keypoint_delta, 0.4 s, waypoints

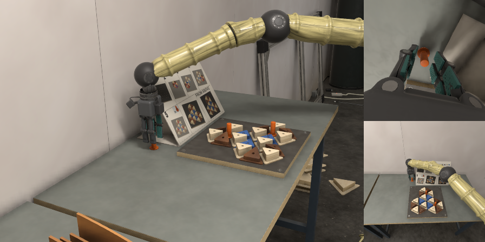R -120 573 1384, 4 100 5, 44 -6 90, 40. Base. Camera 625, -1 35 94, 100 3 0

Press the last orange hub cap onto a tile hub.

R501500499516497535482502466
